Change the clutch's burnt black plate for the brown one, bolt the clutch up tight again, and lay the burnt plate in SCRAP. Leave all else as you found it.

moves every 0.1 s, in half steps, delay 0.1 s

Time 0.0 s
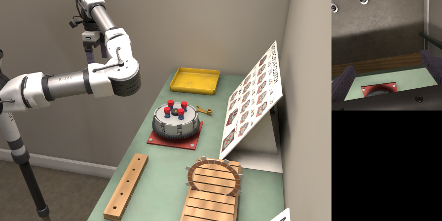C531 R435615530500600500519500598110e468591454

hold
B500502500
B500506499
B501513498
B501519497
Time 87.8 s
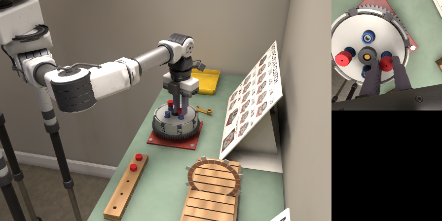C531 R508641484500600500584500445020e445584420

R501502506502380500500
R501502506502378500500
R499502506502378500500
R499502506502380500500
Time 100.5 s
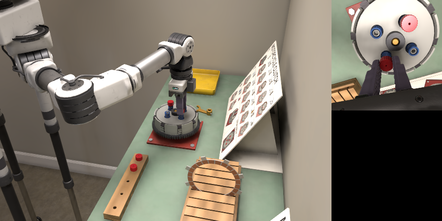C531 R509641484501600500524500597020e445591420

R497500505500386502500
R496500503500416500500
R498500502500452500500
R498496502500480502500
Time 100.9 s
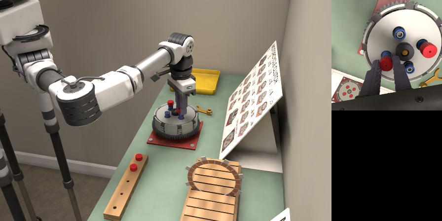C531 R509641485501600500455500589020e446592420

R498492502500494502500
R498488502
R498488502
hold
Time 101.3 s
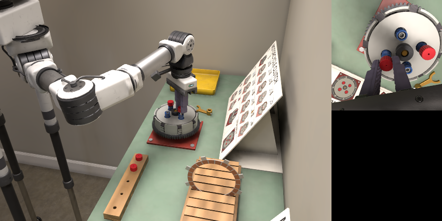C531 R509639485500600500450500586020e446592421

hold
hold
R499478496
R497456492500506500500
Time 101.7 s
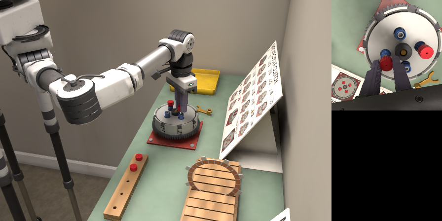C531 R509638485500600500450500587020e446591421

R484454478500528500500
R471466460500556500500
R458482438500582500500
R449496423500600500500
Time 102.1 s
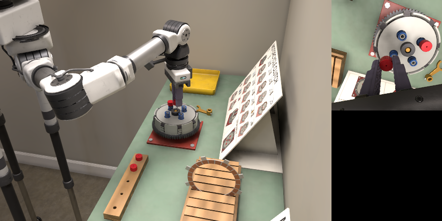C531 R504629478500600500478500598020e441586418

R443504418500608500500
R436508417500612502500e405502460
R437510419502612502500e402502467
R443508420500610500500
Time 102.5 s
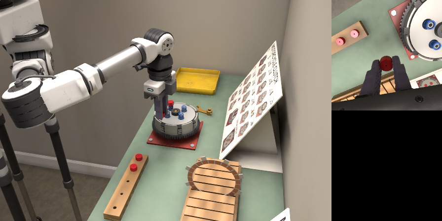C531 R491630460500600500557500582020e422585408

R445506418500610500500
R446504415500610500500
R447504417500610502500
R445508422500612502500
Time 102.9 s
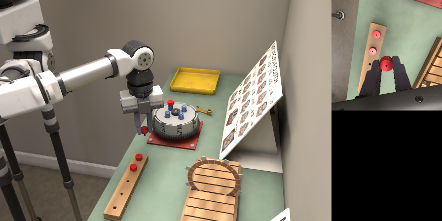C531 R479632442501600500599499513020e400583404

R450526429500612500500
R460546439500608500500
R474564462500594500500
R485574482500576500500
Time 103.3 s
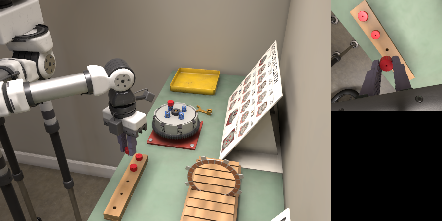C531 R469639428500600500577500436020e383582404

R495564493498552500500
R499546496498534500500
R500524500500516500500
hold
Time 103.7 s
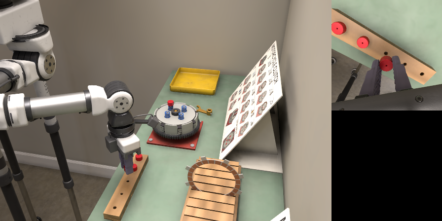C531 R468652426500600500549500413020e380586404

hold
hold
R498516500
R496532499
R498536498
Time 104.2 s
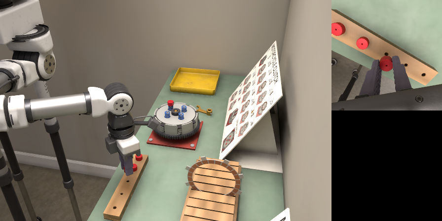C531 R468652426500600500549500413020e380588404

R500532500500500500515
R500524502500500500514
R498520502
R500520500
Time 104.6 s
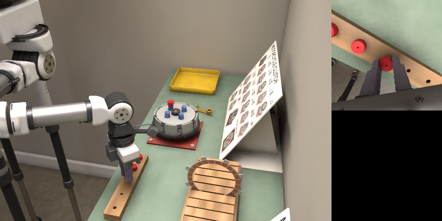C531 R467659426500600500549500413020e380590404

hold
hold
R500498500
hold
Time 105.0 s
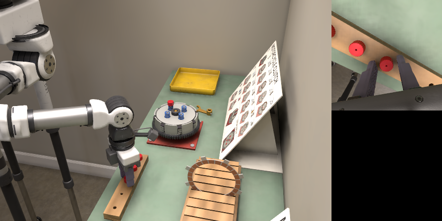C531 R467661426500600500549500413034e380591404

hold
hold
R500476502500504500500
R501452504500508500505
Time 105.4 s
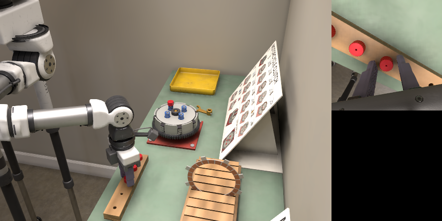C531 R467661426500600500549500413034e380591404

R504436510500524500500e500472502
R507426519500546500500e509466503
R515416530500564500500
R522410539500574500505
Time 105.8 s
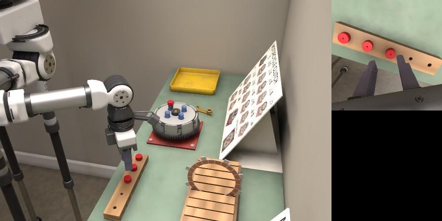C531 R468648428500600500531500405034e381585404

R529428556500578500497
R534452574500576500500
R538476587502570500500
R539490595502564500507
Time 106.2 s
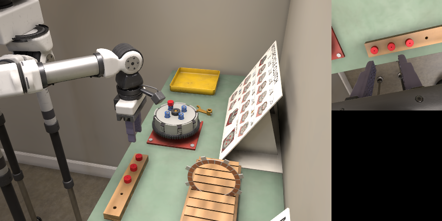C531 R474632440501600499475500403039e390572406

R542498597500560500500e591484514
R544500596500558500500e595502513
R543502590502558500500e590494520
R538504587502558500500e587500523
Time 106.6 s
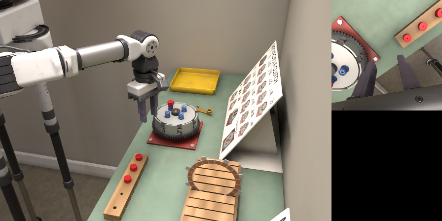C531 R484631464500600499430500428036e410568409

R538504587500558500500e589510526
R540502589500558500500e589498537
R543498590500558500500e590500543
R541498591500558500500e588508547
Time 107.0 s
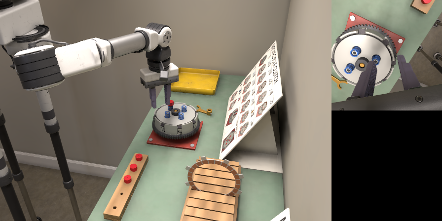C531 R493632483500600500406500465036e429567416

R535510580502554498500e572508543
R527522558502546498500
R517530532502534500500
R508534511500520500500
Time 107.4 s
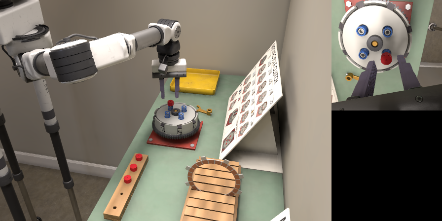C531 R500635499500600500400500502036e445568426

R502534502500510500500
R498528500500502500464
R498516500
R498506500
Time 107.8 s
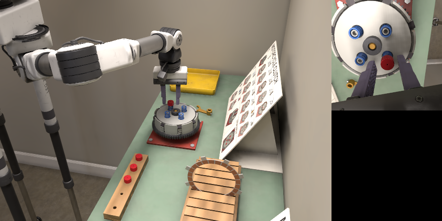C531 R500641499500600500400500508036e448570427

hold
hold
hold
hold
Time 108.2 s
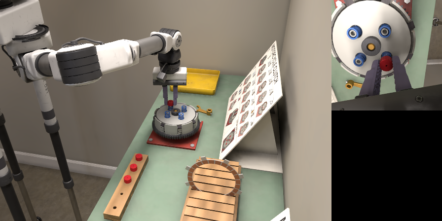C531 R500642500500600500400500508020e448570427

hold
R500500498500450500500
R500500498500400500500
R500502500500382500500
R502502500500382500500
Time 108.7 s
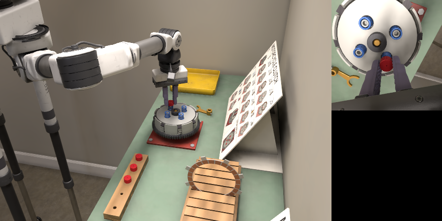C531 R500642499500600500408500462020e448573426

R502502500500382500500e503532491
R502502502500382500500
R502502502500382500500
R502502502502382500500
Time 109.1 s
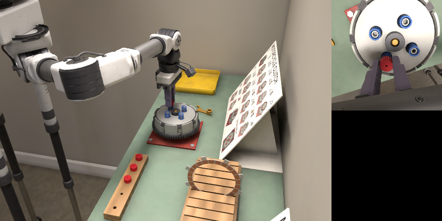C531 R500642499500600500461500408020e449579425

R502502502502380500500
R502502502500380500500
R503502504500382500500
R503500504502382500500
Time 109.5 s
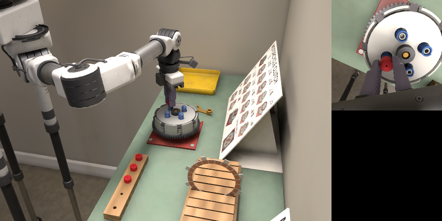C531 R500642499500600500557500418020e449583424

R503500504502382500500e504526499
R503500504502382500500
R503500504502380500500
R501502504500380500500
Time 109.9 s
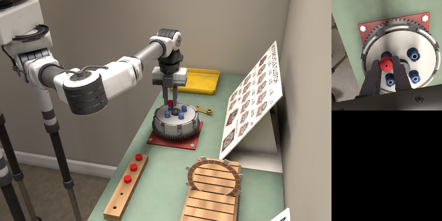C531 R500642499500600500600500493020e450587424

R501502504500382500500
R501502504500382500500
R499502504500382500500
R498502502500382500500
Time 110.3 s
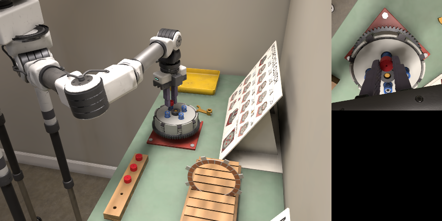C531 R500641499501600500568500573020e450590424

R498500502500382500500e505518503
R498500502500382500500
R498500502500382500500
R498502502500388500514
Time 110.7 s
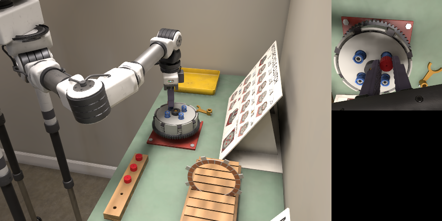C531 R500641499500600500486500599020e451593424

R498502500500418500500
R498502500498452500500
R498502500500478500500
R498502500500502500500
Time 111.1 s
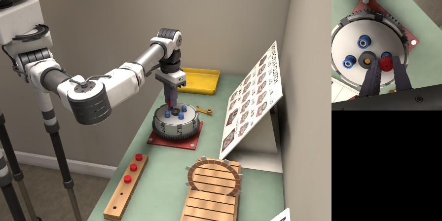C531 R500642499500600500437500578028e451594424

R500500500500548500500
R500500500500594500500
R500498500500614500500e498492498
R500498500500618500500
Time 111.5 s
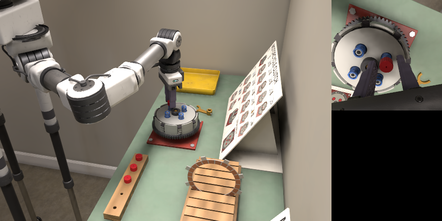C531 R500642499500600500479500598034e451593424

R500500500500618500500
R500500500502618500500
R500500500502618500500e498496498
R500500500500618500500
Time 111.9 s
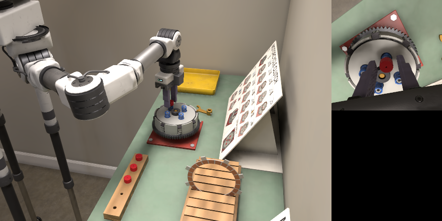C531 R500641499501600500563499578034e450591424

R500502502500618500500
R500500500500618500500
R500498498500618500500
R500498500502618500500
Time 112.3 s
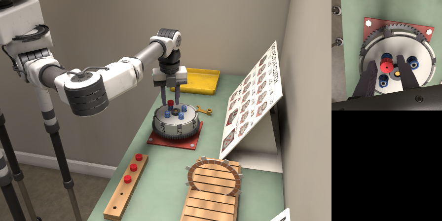C531 R500641499501600500600499500034e450588424

R498500500502618500500
R500502500500618500500e498488500
R500500502500618500500
R500500502500618500500
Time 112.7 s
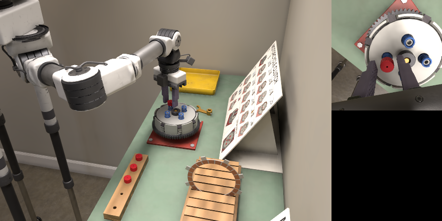C531 R500642499501600500562500422034e449585424

R500500500500618500500
R500500500500616500500
R500498498500616500500e499480504
R500498500502618500500
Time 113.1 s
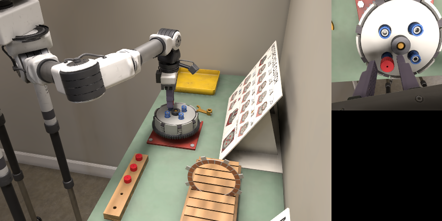C531 R500642499500600499479499402034e449580425

R500500500502618500500
R500500500500618500500
R500500502500618500500e499478506
R500500502500612500466
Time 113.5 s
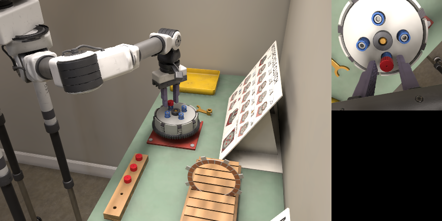C531 R500641499500600500410500456034e448575425

R500500500500582500500
R502500500500548500500
R500500500500522500500
hold
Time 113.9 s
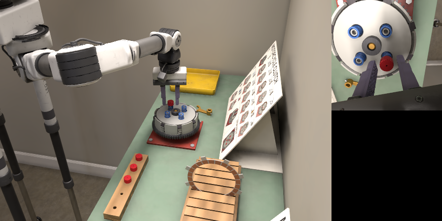C531 R500641500500600500400500505034e448571427

hold
hold
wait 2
R502500500500450500500
R502500500500400500500
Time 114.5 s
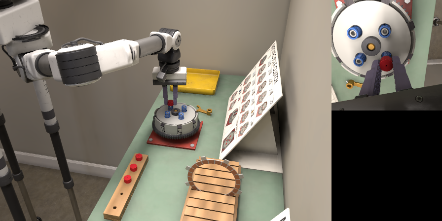C531 R500641500500600500400500504021e448571427

R502500498500384500500
R502502498500382500500
R502502500500382500500e505532495
R504502499500382500500
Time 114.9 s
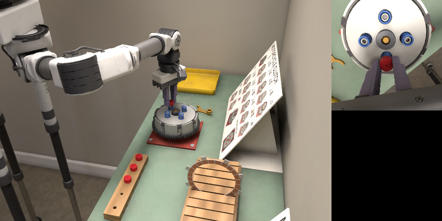C531 R499641499500600500433500426021e448575425

R504502499500380500500
R504500501500380498500
R504500501500382498500
R504502501500382498500
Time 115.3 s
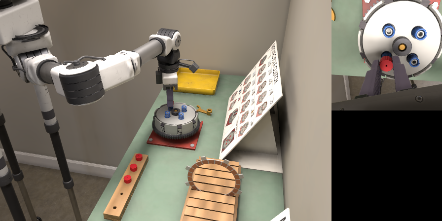C531 R499641499500600500516500401021e449581424

R504502501500380498500e506526501
R503502504500380498500
R503502504500382498500
R503502504500382498500
